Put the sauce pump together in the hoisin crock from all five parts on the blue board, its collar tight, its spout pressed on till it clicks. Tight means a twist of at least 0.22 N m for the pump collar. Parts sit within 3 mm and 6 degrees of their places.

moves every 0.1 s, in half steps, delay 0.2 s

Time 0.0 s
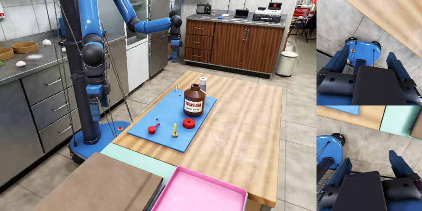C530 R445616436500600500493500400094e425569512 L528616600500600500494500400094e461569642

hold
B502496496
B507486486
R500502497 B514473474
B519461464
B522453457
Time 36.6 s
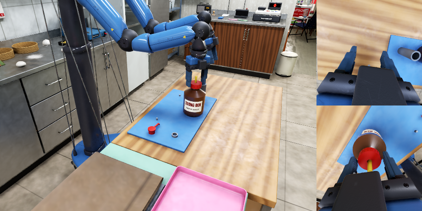C530 R544605479501600500411500455064e468561500 L578601546530594483452500412061e492565593

R498498499499394502500
R498500499497394501500
R500500500500394500500
R499500502500394500500
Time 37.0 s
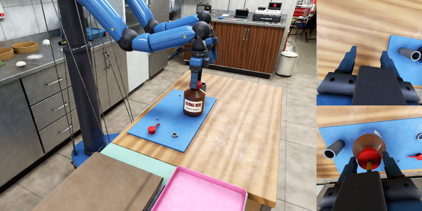C530 R544605479500600500472500404064e468560500 L578601546530594483452500412061e492565593

R499500502500392500500
R500500500500392500500
R500500500498394499500
R498500499498394499500
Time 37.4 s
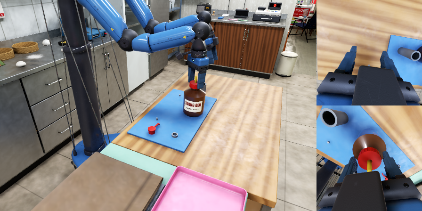C530 R544605479500600500552500414064e468561500 L578601546530594483452500412061e492565593

R500500500500392500500
R500498500500394500500
R500500500500394500500
R499500502498394499500
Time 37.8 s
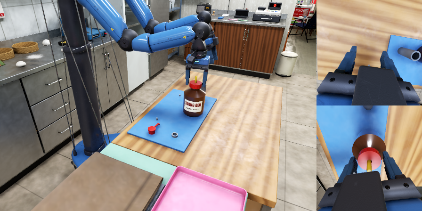C530 R544605479500600500598500480064e468560500 L578601546530594483452500412061e492565593

R500500500498394499500
R498500499500394500500
R500498500500398500500
R500500500500428500500
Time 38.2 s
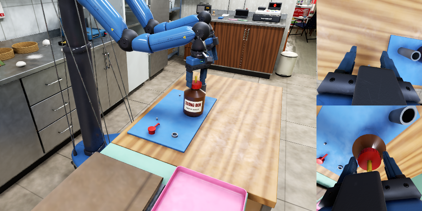C530 R544605479500600500581500558064e468561501 L578601546530594483452500412061e492565593

R500500500500464500500
R499498502500486500500
R499498502
hold
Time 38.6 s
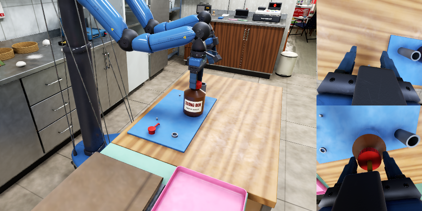C530 R544605479500600500547500588064e468560500 L578601546530594483452500412061e492565593

R498500499500500500478
hold
hold
hold
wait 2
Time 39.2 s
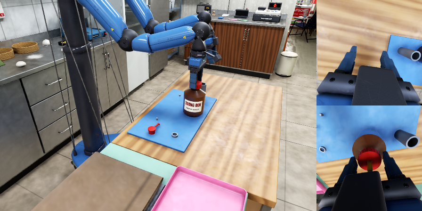C530 R544605479500600500547500589063e468561500 L578601546530594483452500412061e492565593

hold
hold
R500500500500546500500
R500502500500592500500
R500502500500606500500
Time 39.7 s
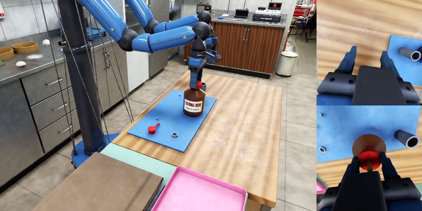C530 R544605479500600500547500589052e468561500 L578601546530594483452500412061e492565593

R500502500500606500500
R500504500500606500500
R500504500500608500500
R500504500500608500500
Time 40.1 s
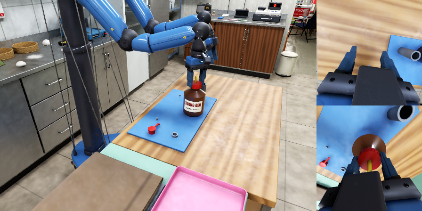C530 R544605479500600500595500532052e468560500 L578601546530594483452500412061e492565593

R500506500500606500500
R500506500500606500500
R498506499501606498500
R498506499501606498500
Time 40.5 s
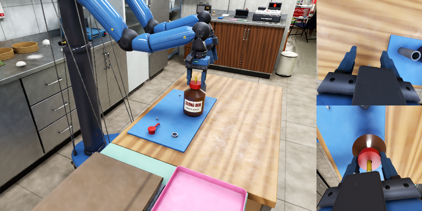C530 R544605479500600500582500443052e468560500 L578600546530594483452500412061e492565593

R500506500500608500500
R500506500500608500500
R500506500500606500500
R498506499502606501500
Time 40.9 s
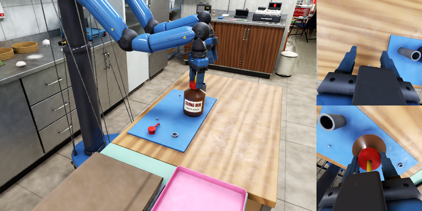C530 R544606479500600500514500401052e468560500 L578601546530594483452500412061e492565593

R498506499501608498500
R499506502500608500500
R499506502502606501500
R499506502503606499500
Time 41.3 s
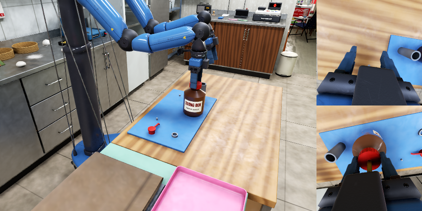C530 R544606479500600499437500423052e468561501 L578601547530594483452500412061e492565593

R499506502503606499500
R499506502503606499500
R500506500503608499500
R500506500501608498500
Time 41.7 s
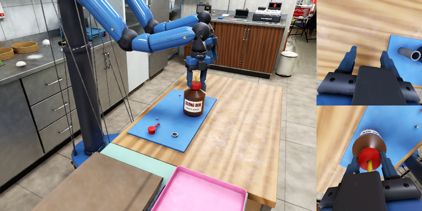C530 R544606479500600499401500483052e468560501 L578600546530594483452500412061e492565593

R500506500501606498500
R500506500501606498500
R500506500501608498500
R500506500500606500500
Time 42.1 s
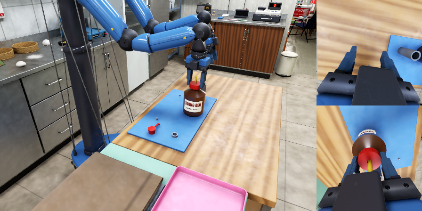C530 R544606479500600500428500569052e468560500 L578600546530594483452500412061e492565593

R500506500500600500500
R500506500500572500500
R500504500500538500515
R500504500500514500512
